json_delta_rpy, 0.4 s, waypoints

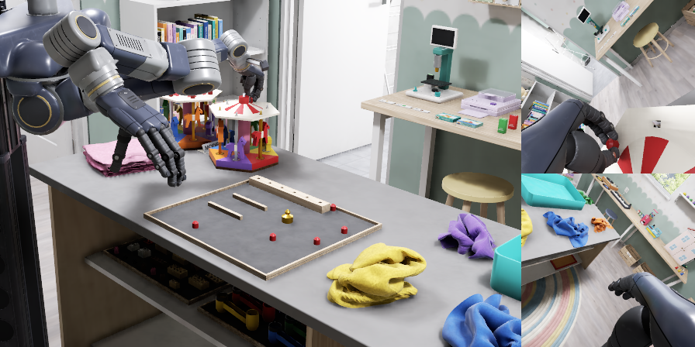R 298 -469 387, 2 0 -100, 94 -34 2, 96, tips 15 -12 123, 21 106 124, 4 106 125, -13 107 122, -28 104 102. L 422 741 189, -13 19 -97, -56 -83 -9, 8, tips 15 -36 124, 24 -58 125, 6 -60 125, -10 -40 64, -21 -39 58. Base. Camera 502 -1612 816, -2 94 -35, 100 3 2

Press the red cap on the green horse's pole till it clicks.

{"right": {"position": {"x": -0.1, "y": -0.2, "z": -0.3}, "thumb": {"thumb_x": 0.0, "thumb_y": 0.1, "thumb_z": 0.0}}, "left": {"position": {"x": 0.4, "y": -0.4, "z": 15.6}, "grip": 0.00, "thumb": {"thumb_x": 0.7, "thumb_y": -6.0, "thumb_z": -1.6}, "index": {"index_x": -0.8, "index_y": 3.2, "index_z": -1.2}, "middle": {"middle_x": -0.1, "middle_y": 4.2, "middle_z": -1.6}, "ring": {"ring_x": 0.1, "ring_y": -0.9, "ring_z": -3.9}, "little": {"little_x": 0.6, "little_y": -0.5, "little_z": -3.7}}}
